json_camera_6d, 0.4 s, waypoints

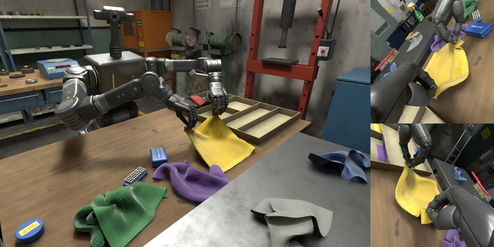R 9 6 854, 15 90 41, 99 -13 -9, 0, tips 17 51 120, 23 56 125, 3 57 126, -13 50 122, -28 53 110. L 129 -47 967, 3 96 29, -5 -28 96, 0, tips 15 -51 120, 19 -56 125, 4 -55 124, -13 -51 122, -28 -53 109. Base. Camera 1272, -2 -91 -42
{"right": {"position": [0.009, 0.006, 0.854], "rotation": [0.027, -0.420, 0.907, 0.988, -0.129, -0.089], "gripper": 0.000, "thumb": [0.017, 0.051, 0.120], "index": [0.023, 0.056, 0.125], "middle": [0.003, 0.057, 0.126], "ring": [-0.013, 0.050, 0.122], "little": [-0.028, 0.053, 0.110]}, "left": {"position": [0.129, -0.047, 0.967], "rotation": [-0.998, 0.041, -0.042, -0.052, -0.285, 0.957], "gripper": 0.000, "thumb": [0.015, -0.051, 0.120], "index": [0.019, -0.056, 0.125], "middle": [0.004, -0.055, 0.124], "ring": [-0.013, -0.051, 0.122], "little": [-0.028, -0.053, 0.109]}, "base": [0.000, 0.000, 0.000]}

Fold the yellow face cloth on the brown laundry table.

{"right": {"position": [-0.033, -0.010, 0.865], "rotation": [0.044, -0.420, 0.907, 0.987, -0.123, -0.105], "gripper": 0.000, "thumb": [0.019, 0.068, 0.111], "index": [0.020, 0.040, 0.118], "middle": [0.004, 0.048, 0.121], "ring": [-0.013, 0.051, 0.122], "little": [-0.028, 0.053, 0.110]}, "left": {"position": [0.099, -0.068, 0.989], "rotation": [-0.997, 0.048, -0.058, -0.070, -0.299, 0.952], "gripper": 0.000, "thumb": [0.018, -0.068, 0.111], "index": [0.020, -0.042, 0.119], "middle": [0.004, -0.048, 0.121], "ring": [-0.013, -0.052, 0.122], "little": [-0.028, -0.053, 0.109]}, "base": [0.000, 0.000, 0.000]}
